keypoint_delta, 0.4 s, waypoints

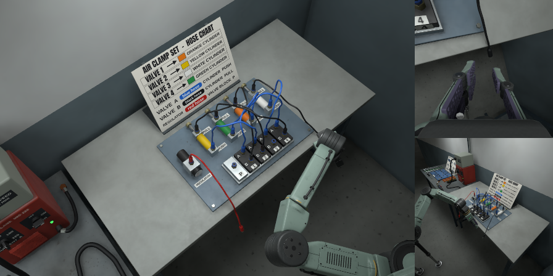R 372 1287 685, 18 88 44, 87 -35 35, 31. Base. Camera 2236, -4 87 49, 100 5 0

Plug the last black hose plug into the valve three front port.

R517515560513513450502514471 B500500500
